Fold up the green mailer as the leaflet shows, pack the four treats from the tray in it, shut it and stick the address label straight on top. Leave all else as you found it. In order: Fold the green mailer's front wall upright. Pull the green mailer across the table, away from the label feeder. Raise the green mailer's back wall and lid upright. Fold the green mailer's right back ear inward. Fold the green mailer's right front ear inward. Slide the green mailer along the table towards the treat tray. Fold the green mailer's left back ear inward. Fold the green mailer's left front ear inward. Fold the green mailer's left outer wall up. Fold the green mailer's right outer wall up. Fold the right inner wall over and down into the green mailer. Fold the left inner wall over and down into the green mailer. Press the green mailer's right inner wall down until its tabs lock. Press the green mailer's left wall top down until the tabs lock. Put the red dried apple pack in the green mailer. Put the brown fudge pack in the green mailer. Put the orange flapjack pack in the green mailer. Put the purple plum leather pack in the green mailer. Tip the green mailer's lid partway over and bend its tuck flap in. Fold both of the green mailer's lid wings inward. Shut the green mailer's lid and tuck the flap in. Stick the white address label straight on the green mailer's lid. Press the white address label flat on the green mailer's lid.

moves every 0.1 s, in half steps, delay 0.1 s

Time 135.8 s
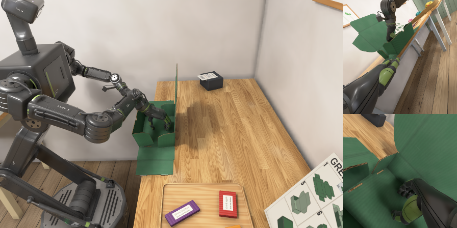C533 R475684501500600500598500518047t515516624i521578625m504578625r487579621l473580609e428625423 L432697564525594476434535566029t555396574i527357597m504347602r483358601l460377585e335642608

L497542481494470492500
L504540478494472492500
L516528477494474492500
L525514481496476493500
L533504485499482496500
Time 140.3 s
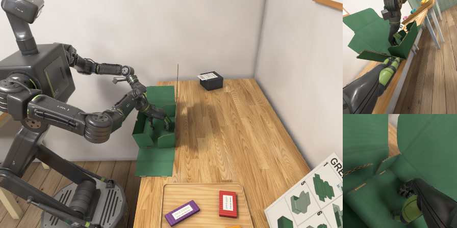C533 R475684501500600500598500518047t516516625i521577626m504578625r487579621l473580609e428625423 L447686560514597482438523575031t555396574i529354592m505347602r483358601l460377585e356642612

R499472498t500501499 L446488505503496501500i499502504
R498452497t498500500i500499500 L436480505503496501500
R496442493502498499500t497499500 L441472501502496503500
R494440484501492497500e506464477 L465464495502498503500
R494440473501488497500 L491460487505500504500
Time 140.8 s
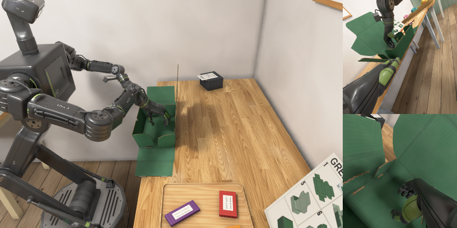C533 R475675501500600500598500518047t516516624i521579626m504578625r487579621l473580609e429622421 L433682562514598484434521573030t555396574i527356597m505347602r483358601l460377585e342636615

R489438455501486497500 L501456480505500504500
R482440437501484497500 L501452473505500504500
R474444426501484497500 L498450465505500504500
R472452422501484497500 L498450461505500504500
R470464424501484497500e459474417 L500454461503500505500
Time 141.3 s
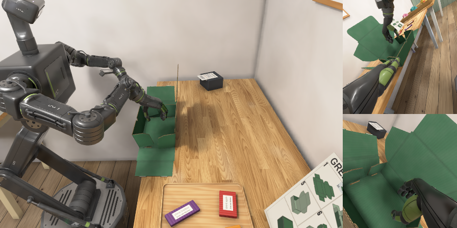C533 R472660488503600501595496531047t515516625i521578626m504578625r487579621l473580609e426613404 L432671557511599489434516573029t555396574i527356597m505347602r483358601l460377585e347631618

R471476428502486496500 L502462463503498505500
R470490431504486495500 L505468465502496503500e548484507
R468498435504486495500 L510470464502492503500
R464504435504486495500 L516472463501490502500
R459510436506486494500 L523474463503490501500
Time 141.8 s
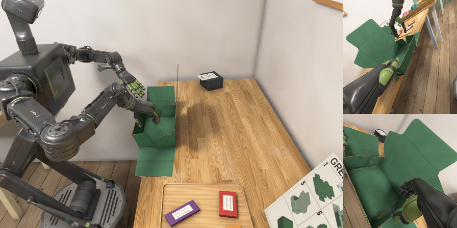C533 R464655469508600504590491543047t515516625i521578626m504578625r487579621l473580609e413609383 L434661547507599492431511571029t555396574i527356597m505347602r483358601l460377585e361626621

R457512435504486492500 L531474460501492502500
R455518436504486492500 L537474458501492502500r500501500
R455524436506486494500 L544476458502490503500r500497496
R452532436506486494500 L549480458504490502500
R448540436504486492500 L552482455503492501500
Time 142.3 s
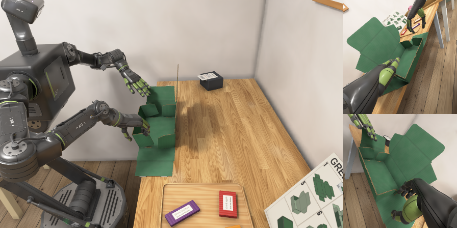C533 R454659452514599509582483554047t515516625i521578626m504578625r487579621l473580609e390609367 L443656537505600495424507565029t555396574i527356597m505347602r483360603l460377585e380637613

R449542442503488493500 L547486459503492501500
R460536455502492496500 L537490468500494500500
R474524472503494498500 L524494482500496500500
R488512489
R494502499 L501498502
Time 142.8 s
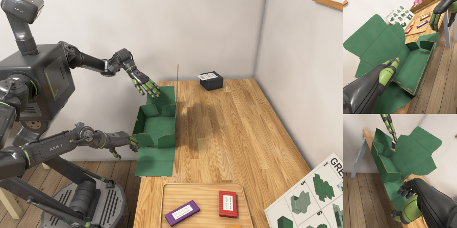C533 R443669439518597514576477561047t515516625i521578626m504578625r487579621l473580609e371606360 L454653528504600497420505560029t555396574i527356597m505347602r483358601l460377585e397642600

L498498501
hold
hold
hold
R499498503 L498498504
hold
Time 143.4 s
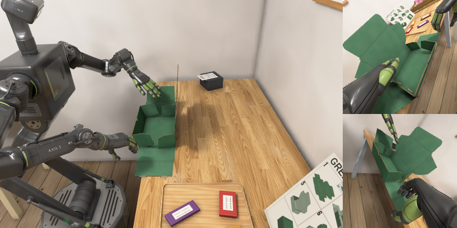C533 R443669438517597514576477561047t515516625i521578626m504578625r487579621l473580609e370606360 L455653528504600497420505560029t555396574i527356597m505347602r483358601l460377585e398642600

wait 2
Lt502501501i499501501r500499498
Lt516514508i498508508m500504504
Lt523542526i496518517m500518514r501504504l501502503
Lt507571542i496526521m499531519r503518512l505507508
Lt467589543i496525517m499532516r504526516l509514514
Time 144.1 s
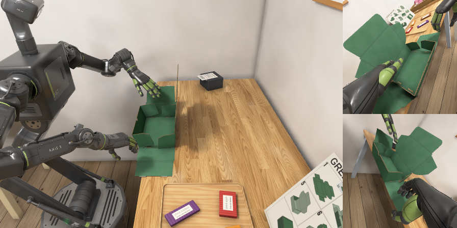C533 R443669439517597514576477561047t515516625i521578626m504578625r487579621l473580609e370606360 L455653528504600497420505560036t569409583i525364605m505352608r483361604l460377586e397642600

Lt444578527i498517510m500529510r503524513l510515513
Lt452546509i499513506r502514506
Lt475525498m500510502r501509503l503506504
Lt489510497
Rt502501500i500502500 Lt493506498l501501501
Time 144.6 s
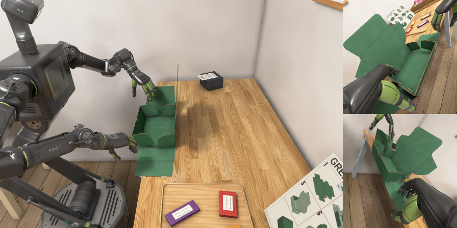C533 R443669439517597514576477561047t515516625i521578626m504578625r487579621l473580609e371606360 L455653528504600497420505560096t522507625i521393624m504392625r488390621l471394601e397642600

Rt524513499i501511500m500508502r500502501 Lt495502499
Rt547535489i502535493m500528503r499516502l498507499
Rt551556472i505555479m500552494r497542494l494516496
Rt528567457i505552472m500561479r496557480l490530487
Rt495559458i503528481m500545476r497547476l491530483
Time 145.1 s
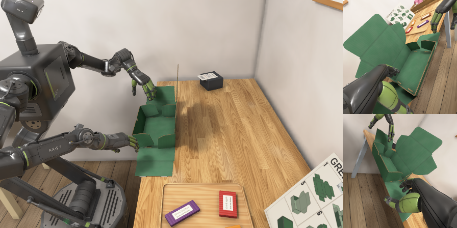C533 R443669439517597514576477561049t561545616i523612620m504606628r486596623l470587608e371606360 L455653528504600497420505560096t515512623i521394624m504394625r488393622l472395602e397642600

Rt487534474i501509491l493525482
Rt485515490i500504495m500509491r499509491l497513489
R498500501t493505498r499503496l498507493
Rt496503499
Rt498501500r500501499
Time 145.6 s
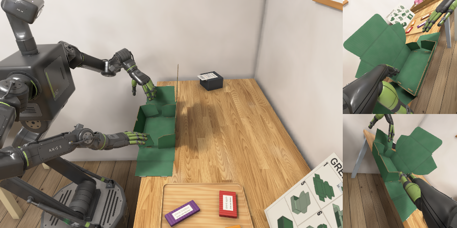C533 R443669439517597514576477561030t557603575i526643597m504653603r482644598l460621587e371606360 L455653528504600497420505560096t515512623i521394624m504394625r488393622l472395602e397642600

hold
Rt501500500
Rt500500499
Rt499500500
Rt498501500
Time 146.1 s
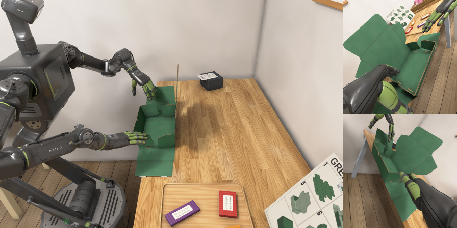C533 R443670439517597514576477561030t557603574i526643597m504653602r482645597l460622585e371606360 L455653528504600497420505560096t515512623i521394624m504394625r488393622l472395602e397642600

Rt494502501
Rt498501500
Rt501500500
Rt501500500
Rt501499500
Rt499500500
Rt501499500
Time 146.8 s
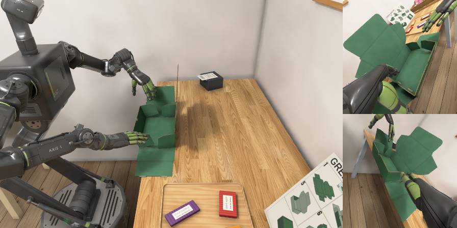C533 R443670439517597514576477561029t554604574i526643597m504653602r482645597l460622585e371606360 L455653528504600497420505560096t515512623i521394624m504394625r488393622l472395602e397642600

Rt501500500
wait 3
Rt501500500
hold
hold
Rt497501500
Rt496501500
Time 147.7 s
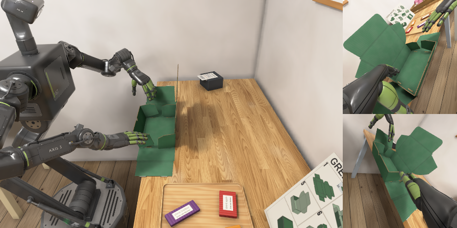C533 R443670439517597514576477561030t557603574i526643597m504653602r482645597l460622585e371606360 L455653528504600497420505560096t515512623i521394624m504394625r488393622l472395602e397642600

Rt497501500
Rt502499500
R496500501t502499500 Lt500498501i500502501m500502500r500503500l500502501
R488512496501500497500 L502498496500498500500
R479526490502500496500 L507500488500496500500t500495502i500504501m500505500r500505500l500503502
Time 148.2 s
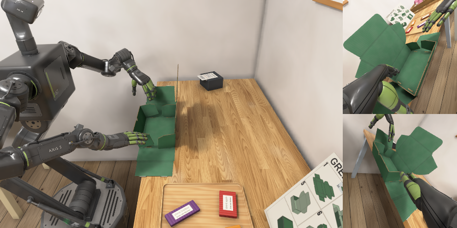C533 R442670439518597515576477561029t555604574i526643596m504653602r482645597l460622585e371606360 L455653528504600497420505560096t515512623i521395625m504395625r488394622l472397603e397642600

R470540484506500494500 L511500481500496500500i500502501m500499500r500504500
R467550483506500491500 L516500477501496502500t500488502i500505501m500501500r500505500l500504502
R467554486504500492500 L521502474501494502500t500495500i500505500m500505500r500504500
R469554490506500494500 L524504472m500511500r500504500
R472552495506500494500 L523506470500494500500t499499499i500503499m500510500r500504500l501505502
